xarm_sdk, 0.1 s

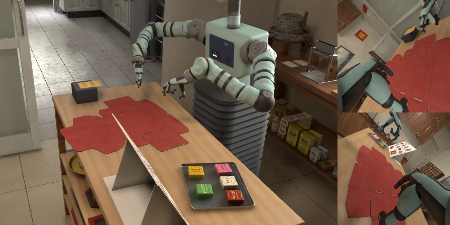R 469 -187 93, 14 21 -97, 56 79 25, 41, tips 13 2 100, 13 75 100, 5 37 63. L 477 120 159, 12 -12 -99, -78 60 -17, 40, tips 13 -3 98, 13 -76 100, 5 -36 63. Base. Camera 1390 1385 877, -51 -73 -46, -83 56 5
right.set_servo_cartesian([469.5, -187.3, 93.5, 165.6, -0.4, 144.7])
right.set_gripper_position(436)
right.move_thumb(12.9, 2.0, 100.2)
right.move_index(12.7, 75.0, 100.0)
right.move_middle(5.0, 36.9, 62.7)
left.set_servo_cartesian([476.9, 120.3, 159.1, -170.3, -1.6, -127.6])
left.set_gripper_position(424)
left.move_thumb(13.1, -3.2, 97.8)
left.move_index(12.7, -75.6, 100.1)
left.move_middle(4.9, -36.5, 62.7)
base.move(0.0, 0.0, 0.0)

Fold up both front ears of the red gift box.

right.set_servo_cartesian([469.0, -187.4, 85.1, 165.7, -0.4, 144.7])
right.set_gripper_position(374)
right.move_thumb(12.9, 6.1, 94.1)
right.move_index(12.7, 71.9, 94.0)
right.move_middle(5.1, 36.9, 62.8)
left.set_servo_cartesian([472.6, 151.6, 122.7, -168.1, -0.9, -136.2])
left.set_gripper_position(357)
left.move_thumb(13.1, -8.4, 91.2)
left.move_index(12.7, -71.6, 94.1)
left.move_middle(4.9, -36.6, 62.8)
